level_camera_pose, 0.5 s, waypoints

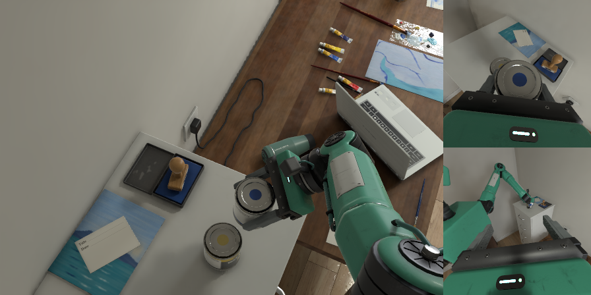R 738 504 696, -78 26 -57, -59 -3 80, 110. L 65 858 391, -78 61 -14, -18 1 98, 72. Camera 981, 2 86 51, 100 -2 0
R685626424422526443441497580110 L516714348422561486482501598072

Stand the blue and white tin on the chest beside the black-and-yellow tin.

R684626424422526443441497580110 L523731355421561495494500600063
